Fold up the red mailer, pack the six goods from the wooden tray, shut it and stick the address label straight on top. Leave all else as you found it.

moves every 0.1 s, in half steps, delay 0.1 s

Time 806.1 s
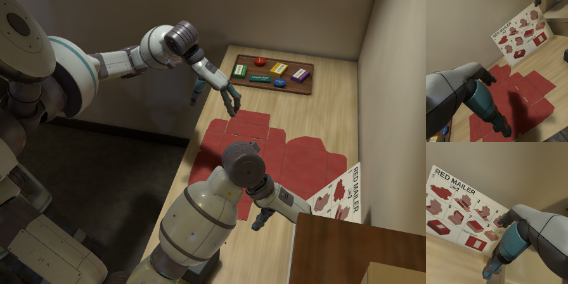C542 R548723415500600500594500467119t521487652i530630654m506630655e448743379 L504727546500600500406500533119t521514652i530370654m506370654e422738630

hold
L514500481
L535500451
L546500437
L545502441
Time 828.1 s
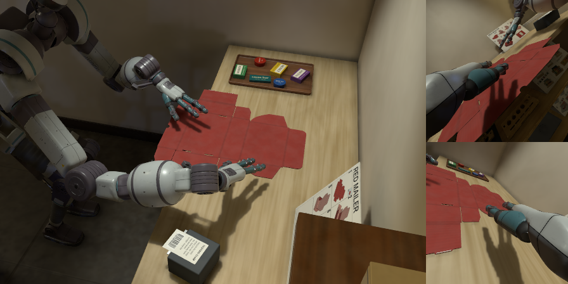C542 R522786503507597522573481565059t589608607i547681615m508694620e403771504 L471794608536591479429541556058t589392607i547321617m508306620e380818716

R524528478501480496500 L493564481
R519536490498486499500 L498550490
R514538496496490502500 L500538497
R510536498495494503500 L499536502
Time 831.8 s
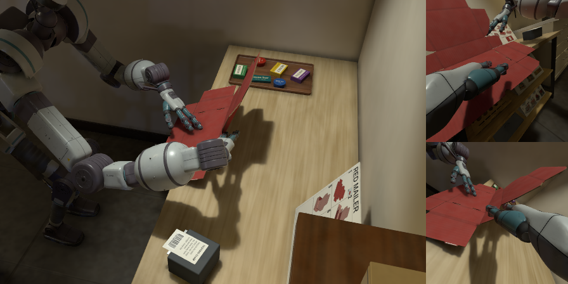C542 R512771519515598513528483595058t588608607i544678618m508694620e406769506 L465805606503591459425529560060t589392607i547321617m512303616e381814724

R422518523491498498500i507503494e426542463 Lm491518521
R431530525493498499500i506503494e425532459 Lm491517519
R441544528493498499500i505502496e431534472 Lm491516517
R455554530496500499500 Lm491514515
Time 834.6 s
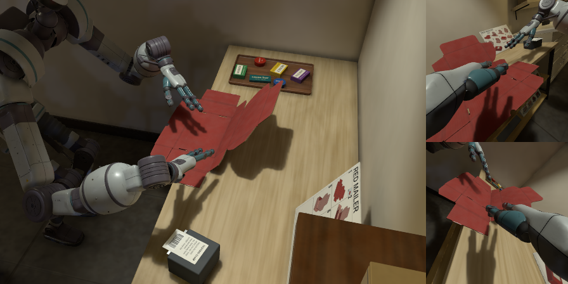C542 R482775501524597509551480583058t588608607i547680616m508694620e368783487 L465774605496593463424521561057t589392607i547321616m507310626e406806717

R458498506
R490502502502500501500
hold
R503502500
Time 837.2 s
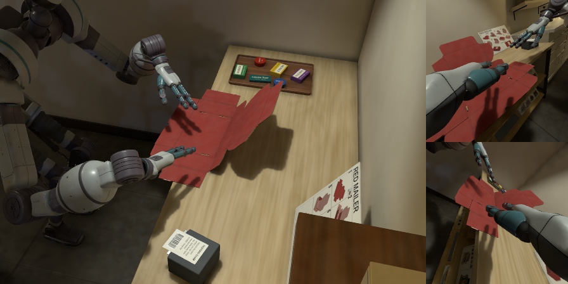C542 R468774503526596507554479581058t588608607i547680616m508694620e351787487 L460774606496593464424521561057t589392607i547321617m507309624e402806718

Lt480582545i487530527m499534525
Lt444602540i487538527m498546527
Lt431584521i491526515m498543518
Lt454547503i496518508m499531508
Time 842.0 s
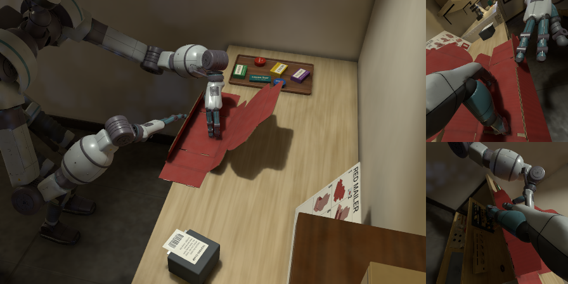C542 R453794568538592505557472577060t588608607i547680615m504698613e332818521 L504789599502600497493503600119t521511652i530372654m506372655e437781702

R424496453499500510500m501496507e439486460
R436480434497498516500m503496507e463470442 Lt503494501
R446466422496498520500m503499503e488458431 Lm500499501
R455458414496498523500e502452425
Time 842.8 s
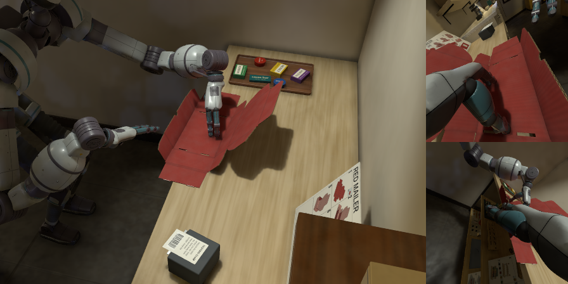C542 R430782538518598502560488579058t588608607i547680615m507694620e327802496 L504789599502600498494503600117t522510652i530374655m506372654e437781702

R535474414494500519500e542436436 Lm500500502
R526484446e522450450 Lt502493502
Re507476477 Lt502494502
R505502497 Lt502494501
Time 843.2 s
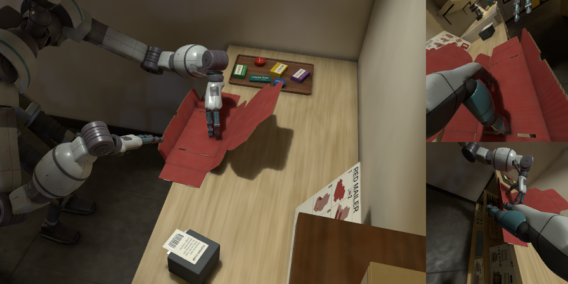C542 R435777524508600499560496580058t588608607i547680615m508694620e333792487 L504789599502600497494503600117t522511652i530374655m506373655e437781702

Lt502495501
hold
hold
R505506497 Lt502494502
R508508497 Lm501499501
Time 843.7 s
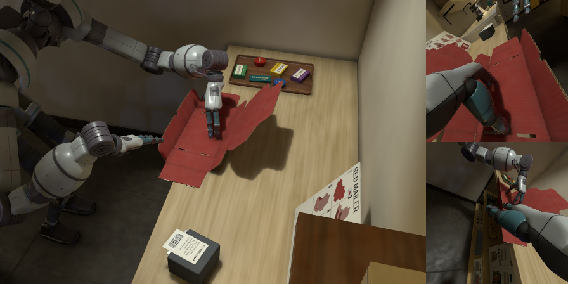C542 R435777524508600499560496580058t588608607i547680615m508694620e332792487 L504789599502600497494503600117t521511652i530374655m506373655e437781702

R510508498 Lt502494501
Lt502495501
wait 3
Rt499502498i499500500m500500501
Rt494508495i496500500m499498502 Lt502494501
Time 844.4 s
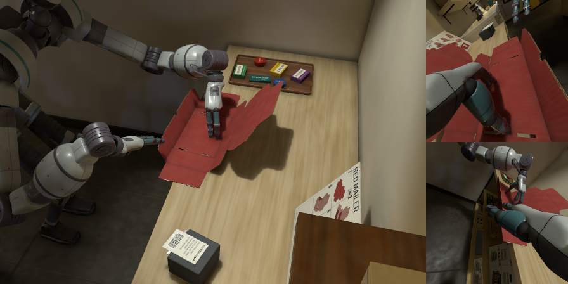C542 R436777524508600499560496580058t588608607i547680615m508694620e333792487 L504789599502600497493503600117t522511652i530374655m506373654e437781702

Rt494512490i493500500m499497504
Rt490514489i493501499m498499501
Rt490512490i495502497 Lm500500501
Rt491508495 Lt502494502
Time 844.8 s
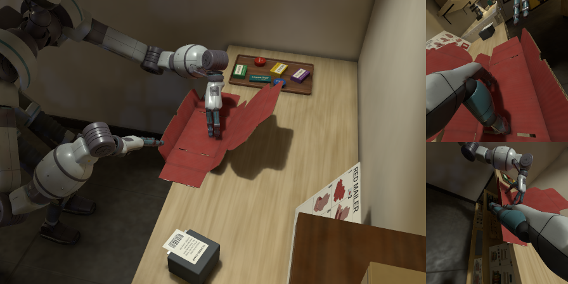C542 R436777524508600499560496580044t583619598i540677620m507690626e333792487 L504789599502600498493503600117t522510652i530374655m506372654e437781702

Rt493504499i499502497
Rt496499504i501499501m500494506 Lm500501501
Rt496490513i502487513m500434531 Lt502495501
Rt489481519i503476521m501376506
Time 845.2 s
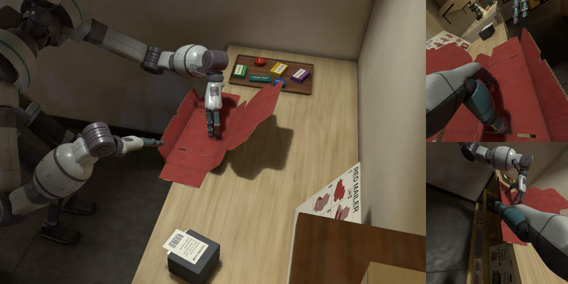C542 R436777523508600499560496580034t572626595i538675623m506685632e333792487 L504789599502600498493503600117t521511652i530374655m506373654e437781702

Rt478475519i502468522m501372448
Rt477480512i502478513m501423427
Rt484488504i501489505
Rt493497498i500498500 Lm501500502
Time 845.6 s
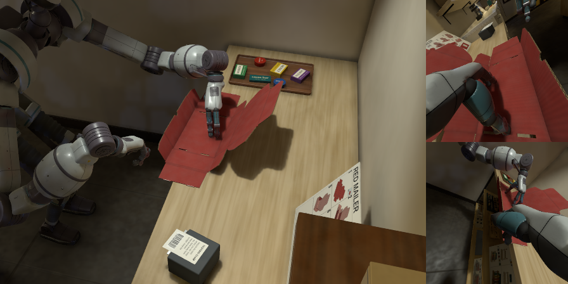C542 R436777523508600499560496580000t549601616i540638650m507549592e333792487 L504789599502600498494503600118t521511652i530374655m506373654e437781702

Rt498496501i500499500m500501493
R506508502500500503500t499499500i500500499m500502494
R516526530502500507500t500498501i500502498
R530546557502500510500t500499500i501504497
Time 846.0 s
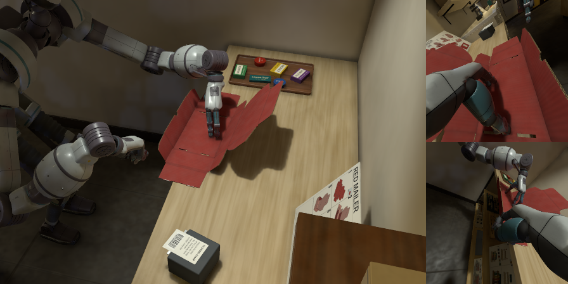C542 R436778524507600499561497580000t545597617i539632653m508550581e334793488 L504789599502600497493503600118t522511652i530374655m506373654e437781702

R549548556501498511500t499499500i501504497
R565536535501494508500i501504497e566508525
R576512510502486504500i500504497e578494520
R580492493502480501500i500504497e584478510 Lm500500502
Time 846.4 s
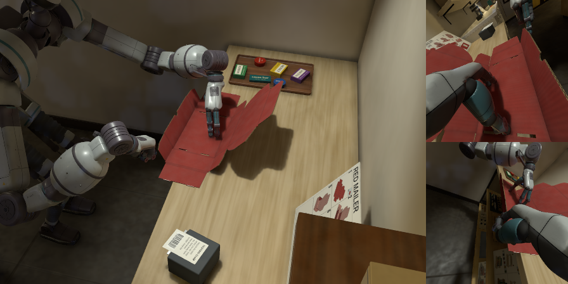C542 R446786535500600500558500582000t545596617i540631653m508550580e347794493 L504789599502600497493503600117t522511652i530374655m506372654e437781702

R583480487500476500500i500505496e585460497
R582482494500474500500e580444484
R582482513501472498500i501505495e582448494
R579486528501472498500i500503497e586460514
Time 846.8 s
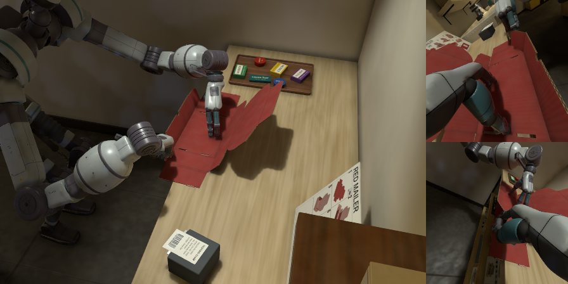C542 R463782533499600500542500591000t544596617i540634650m508550580e365784491 L504789599502600497493503600117t522511652i530374655m506373655e436780702

R571490546500472500500i500503498e580458514
R561494555498470499500i500504498e573460516
R544502565501472498500e561478527
R529512570501474498500i500504498e549494535
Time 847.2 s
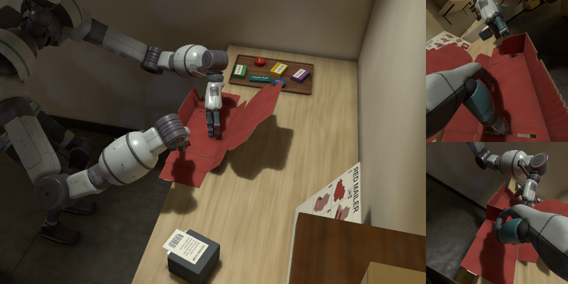C542 R476780544500600500521500598000t544596617i540637648m508550580e382777496 L504789599502600497494503600117t522511652i530374655m506373655e436781702

R511516567500480500500i500504499e528488514
R496518560500484500500i501504499e511488499 Lt501494501
R494512534
R500508506i501501500
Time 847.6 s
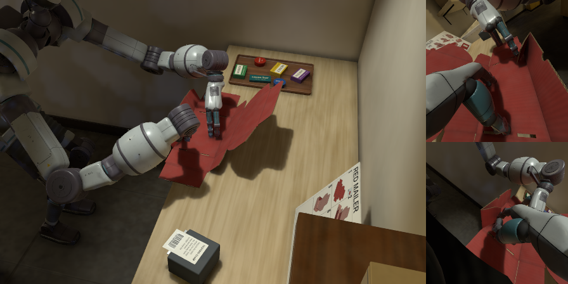C542 R477782557500600499506501600000t544596617i540641647m508550580e386775498 L504789599502600497494503600117t522511652i530374655m506373655e436781702

R512498468503508500500i500498501
R518492436503516500500 Lt502494501
R502492412506522500500i500497502 Lt501496500
R483498403508524499500i499495503 Lm500501501
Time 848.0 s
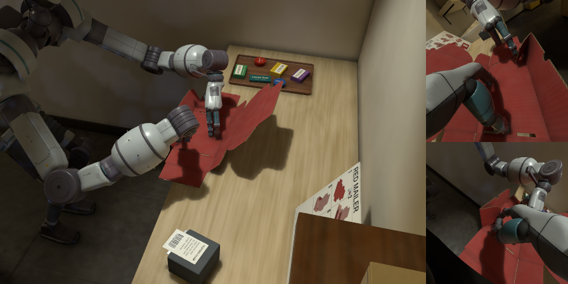C542 R479780549501600501514499599000t544596617i541639648m508550580e382774493 L504789599502600497493503600117t522510652i530374655m506372655e437780702

R471506399513524498500i500497502 Lm500502501
R476510400514520496500 Lt501494501
R506520402514514496500
R541530406515508497500
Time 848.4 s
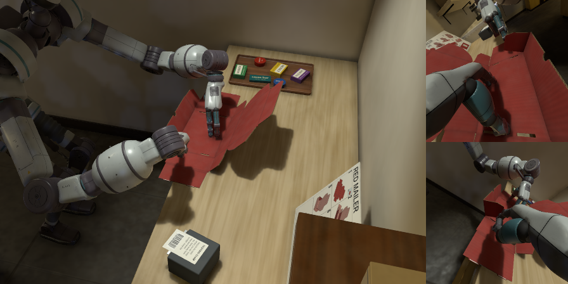C542 R473781529504599510529490595000t544596617i540636650m508550580e368775485 L504789599502600498493503600118t521511651i530374655m505372654e437781702

R567536413515504497500
R577536421511504496500
R586538440508504497500
R598542457505502497500
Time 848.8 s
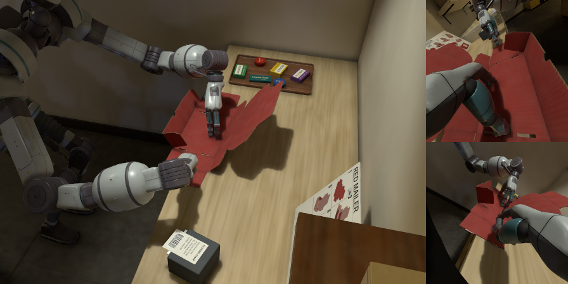C542 R484786513506598519532480593000t544596617i540636650m508550580e373774487 L504789599502600498493503600118t521511651i530374655m506372654e437780702

R603544470504500495500
R599542480503500497500 Lm501502502
R571528516
R538510551
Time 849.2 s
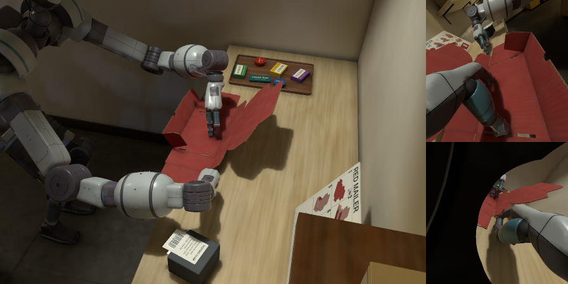C542 R506795506508596526532473591000t544596617i540636650m508550580e394765498 L504789599502600497493503600118t522511651i530374655m506372654e437780702

R500488561494502498500
R474472554494504500500
R458462543493506502500e450524472
R453458539495506503500
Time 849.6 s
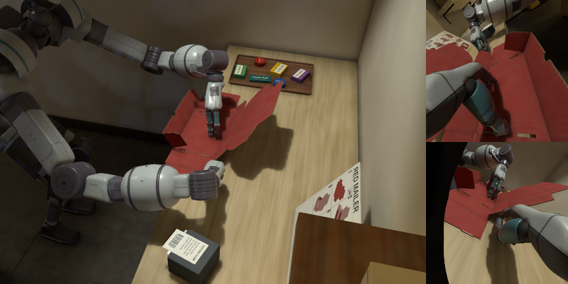C542 R504791518508597522534477591000t544596617i540636650m508550580e387771496 L504789599502600497493503600118t522511651i530374655m506372654e437780702

R459460547493510505500
R472468560492514506500i500501499
R482476569492520506500e486524507
R493484573492524506500e494526516
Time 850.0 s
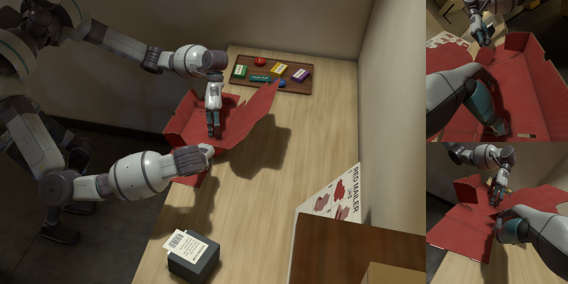C542 R495782529507599514543485589000t544596617i540635650m508550580e381775494 L504789599502600497493503600118t521511651i530374655m506372654e437780702

R504496575492530506500i500502499
R515506571493534505500
R527520563497534503500
R532526549500530500500
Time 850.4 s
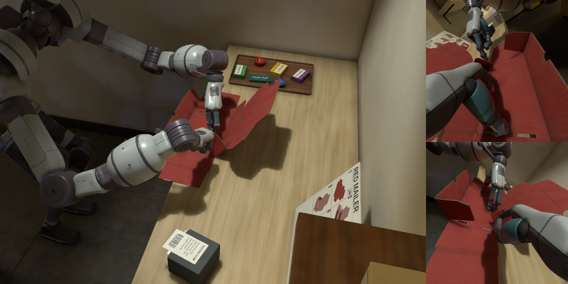C542 R496781544506600506563491577000t544596617i540636649m508550580e382779498 L504789599502600497493503600118t521511651i530374655m506372654e437781702

R523522525500518500500i500501500
R509510502501504498500
R484494473503488497500
R463484445507476495500
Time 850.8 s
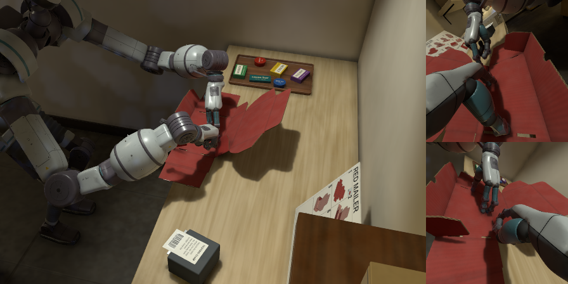C542 R499783549506600506571491570000t544596617i540637649m508550580e382781500 L504789599502600497493503600118t522511651i530374655m506372654e437780702

R461490413512476492500
R466504396519482487500
R454514400522492484500i500499500 Lm500503501
R434518417522500484500
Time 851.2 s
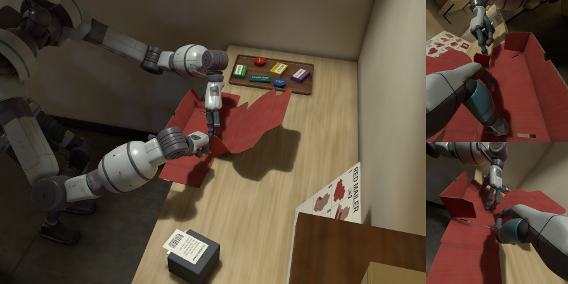C542 R491781534512598515558481579000t544596617i540637649m508550580e372780492 L504789599502600497493503600118t521511651i530374655m506372654e437780702

R413516441520506486500
R399516460520510486500e359536476
R396518471519510487500e353530481 Lt502493502
R403518474518510489500
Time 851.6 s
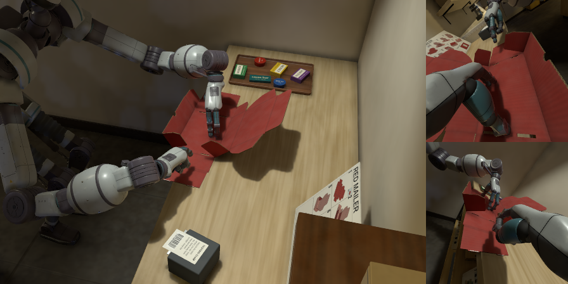C542 R471783521526592530558460571000t544596617i540636649m508550580e339789486 L504789599502600498494502600118t521511651i530374655m506373654e437780702

R438512483511506494500
Lm501502502
hold
R506506500
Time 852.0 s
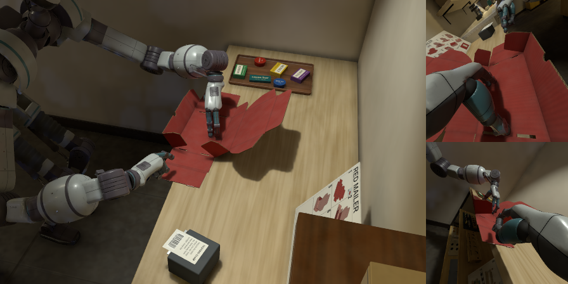C542 R460784518532588534558453566000t544596617i540636649m508550580e328792486 L504789599502600498493502600118t521511651i530374655m505373654e437780702

R504504498502500501500 Lt502494501
hold
R504504498
Lm501503502
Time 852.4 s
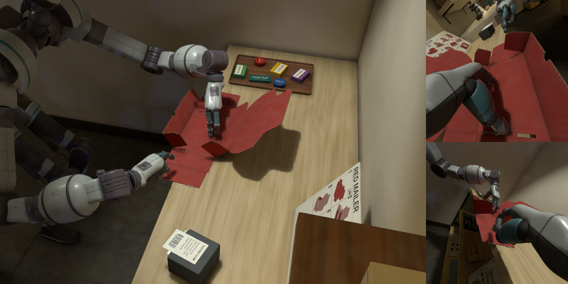C542 R460784518531588535559453566000t544596617i540636649m508550580e328792486 L504789599502600498494502600117t522510652i530374655m506372654e437780702

hold
Lm500503503
Lt502495501
Lt502494501
Li500501500m500505502
L500516497t503496501i500497499m500502502
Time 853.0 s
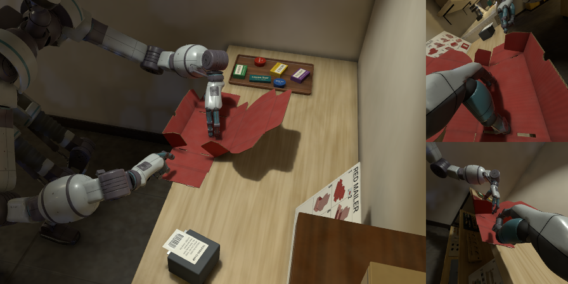C542 R460784518531588535559453566000t544596617i540636649m508550580e328792486 L504789599502600497494503600116t522510652i530374655m506372655e436780702

L500492497t503497500i500495498m500500501
L500460497
L497428497t499505500m501498500
L487412494503506500500t497506500m500497499
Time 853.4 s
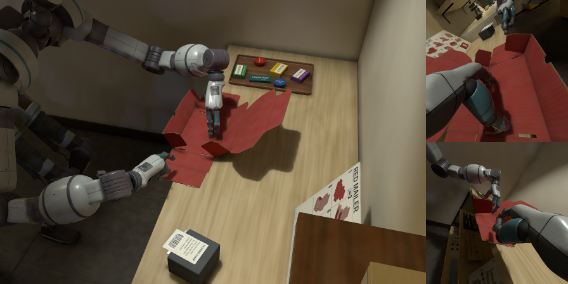C542 R461785518531588535559453566000t544596617i540636649m508550580e328792486 L504783598500600499494501600113t525507652i529375655m506372656e440777700

L475414486503514500500
L465422470502518501500t498503499m500498498
L460432452502518501500
L457458428502514501500
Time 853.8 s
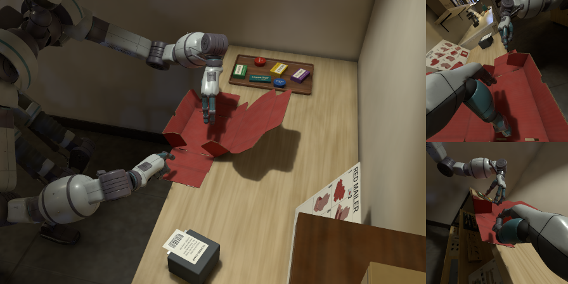C542 R460785518531588535559453566000t544596617i540636649m508550580e328792486 L498766594501600500504500600119t522513652i529375655m506370655e446769694

R497502500 L458482411500510500500
R474518499507504492500e467536532 L461502405499508502500
R447540497517508483500e424566564 L462508409499508502500
R425558498524510478500e393578587 L468534430
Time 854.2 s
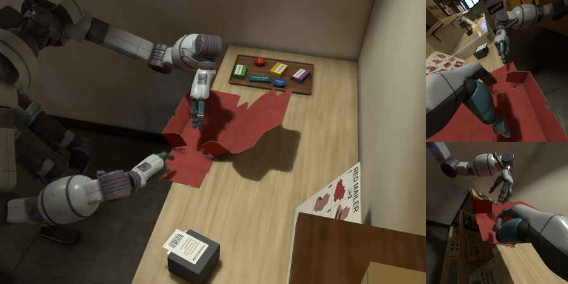C542 R457787518535586537558449563000t544596617i540636649m508550580e321799492 L490762576500600500511500599119t521514652i529375655m506369654e448768680

R416564496525512474500 L481564457500502500500
R433574501525510474500 L493590483
R465584507522506477500 L498596496
R496586510520502480500 L500588500
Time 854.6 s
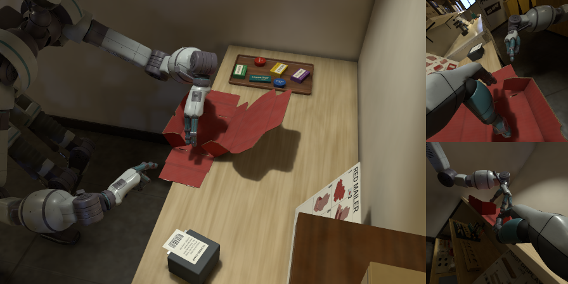C542 R443800518553570548551428548000t544596617i540636649m508550580e303813514 L486776568500600501513499599119t521514652i529375655m506369654e443776678

R516580512516500485500 L501570498
R533556508511500491500 L500554500
R546526502504500495500 L500544500
R544496495 L500536503
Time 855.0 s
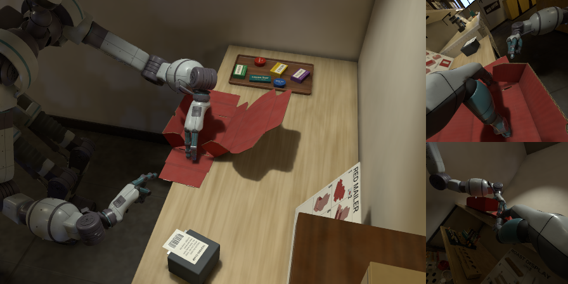C542 R448813520560559555543419540000t544596617i540636649m508550580e310819524 L486789567500600499513501599119t521514652i529375655m506369653e440781680

R535478490499500502500
R523456488492494509500 Li501494498m500501502
R519436493486488517500 Lt501499501i501493498
R518422500478484523500i499501500 Li501492498m499501503
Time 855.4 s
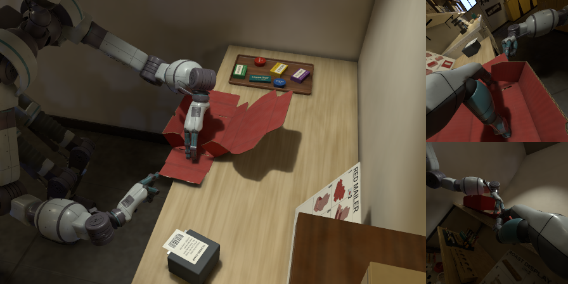C542 R454806519556563554544422544000t544596617i540635650m508550580e316814514 L486789567501600497513503599119t521515651i530374655m506369653e439781680

R521422513472482526500
R525426527468484528500 Li499500500
R524434539468488528500i500504499 Lt501498500i500502500
R523448549469494526500i501505499 Lt501498501i500502501
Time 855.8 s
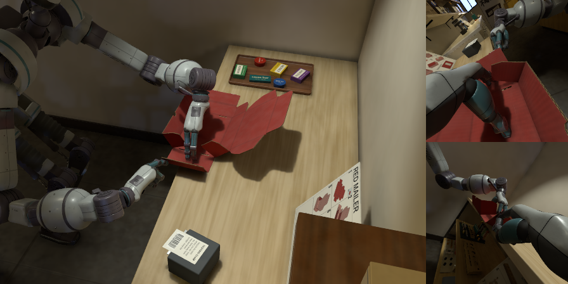C542 R456793521539580546550440562000t544596617i539632651m508550580e323803498 L486789567501600497513503599119t521515652i530368653m506370654e439782681

R522464554472498523500i501507498
R517482541483500514500
Ri501505498 Lt502497501m500501502
R493514483505504497500i502506498
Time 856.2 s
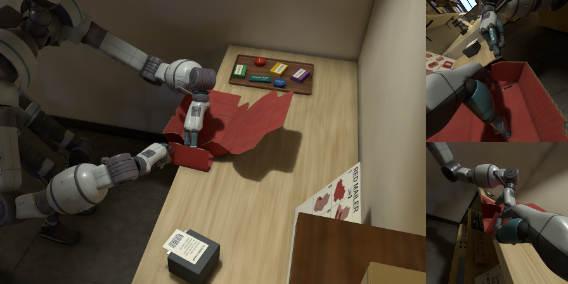C542 R459784530524593530556462573000t544596617i538630652m508550580e335791487 L486789568501600496513504599119t520514652i530370654m506369655e439782681

R475524449513508491500i503507497
R456538441519510484500i502507497 Lt503497501
R443552453521510481500i502506497
R437556488523512480500i501505498 L502532501509500502500
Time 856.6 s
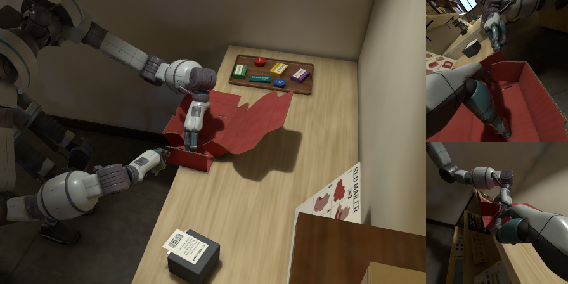C542 R453789522533587537556450566000t544596617i541639649m508550580e318798492 L486789568501600496513504599119t521514651i530370654m506369655e439782681

R437546524521514481500i500500499
R451530535515512486500i499496502 Lt503496501
R477516517i499495502 Lm499502501
L501532498t504495501
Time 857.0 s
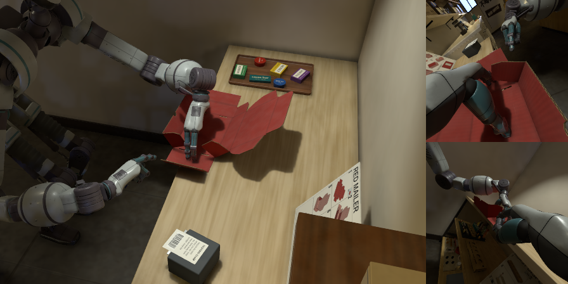C542 R442795526546577544555436554000t544596617i541640648m508550580e303807504 L486789568501600496513504599119t521514651i530370654m506369655e439782681

hold
hold
hold
hold
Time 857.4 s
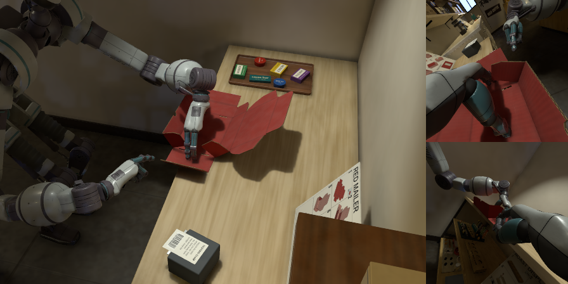C542 R441796526546577544555436554000t544596617i540637649m508550580e302807505 L486789568501600497514503599119t521514651i530370654m506369654e439781681

Lm499503502
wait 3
Lm499504502
hold
L501524498
L500502500
L500474500
L500442500m500504501
L500416500t498502500m501500499
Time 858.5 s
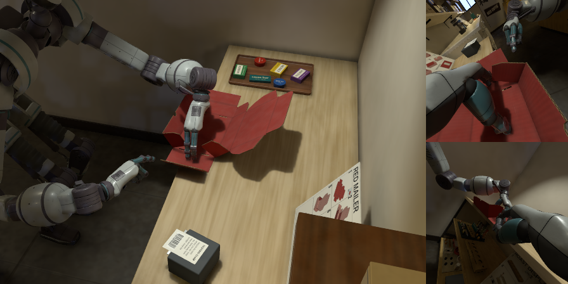C542 R442796526546577545555436554000t544596617i540637649m508550580e302807505 L486786567500600499513501599118t524510652i530370654m505372656e442778679

L500410503t497504500m501498499
L505416512m501497499
L517428533502496501500
L529444555500492500500
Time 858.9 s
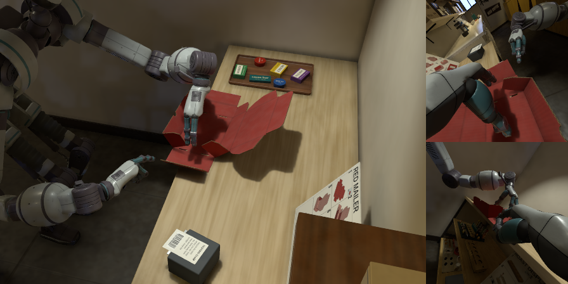C542 R442796526546577545555436554000t544596617i540637649m508550580e302807505 L487767569500600500513500599119t522513652i530370654m506371655e447770679

L542470576500488500500
L549494587500486500500
L548512589502484501500
R506506511503500497500 L540530577502486501500
